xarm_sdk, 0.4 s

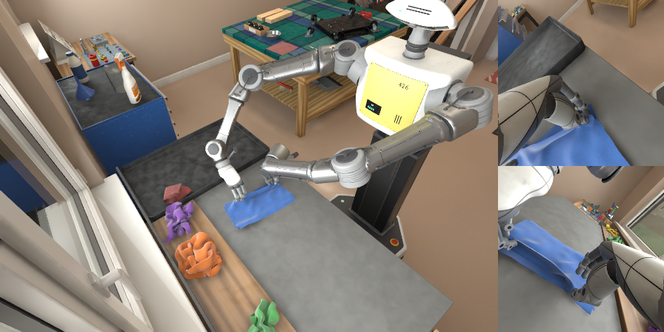R 643 -274 49, 1 14 -99, 8 99 14, 30, tips 15 28 134, 25 74 135, 7 74 136, -11 74 131. L 459 -249 24, 2 25 -97, 8 96 25, 0, tips 17 -43 135, 27 -56 136, 6 -55 136, -12 -51 131. Base. Camera 1027 448 1061, -37 -59 -72, -81 59 -7
right.set_servo_cartesian([642.7, -273.9, 49.1, 171.7, 0.0, 175.3])
right.set_gripper_position(244)
right.move_thumb(14.8, 27.7, 134.1)
right.move_index(24.6, 73.6, 135.2)
right.move_middle(6.7, 73.7, 135.7)
right.move_ring(-11.2, 74.3, 131.2)
left.set_servo_cartesian([458.6, -249.4, 23.5, 165.3, 0.1, 175.4])
left.set_gripper_position(0)
left.move_thumb(17.1, -42.5, 135.2)
left.move_index(27.0, -55.6, 136.0)
left.move_middle(6.3, -55.3, 135.5)
left.move_ring(-11.5, -51.5, 130.9)
base.move(0.0, 0.0, 0.0)

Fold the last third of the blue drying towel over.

right.set_servo_cartesian([670.4, -282.9, 49.1, 174.8, -0.1, 175.4])
right.set_gripper_position(243)
right.move_thumb(14.9, 27.4, 134.2)
right.move_index(24.6, 73.4, 135.1)
right.move_middle(6.7, 74.3, 135.2)
right.move_ring(-11.1, 73.8, 131.1)
left.set_servo_cartesian([458.4, -249.6, 23.2, 165.3, 0.1, 175.4])
left.move_thumb(20.1, -68.2, 125.2)
left.move_index(21.4, -39.9, 129.0)
left.move_middle(5.8, -48.3, 132.0)
left.move_ring(-11.5, -51.3, 130.9)
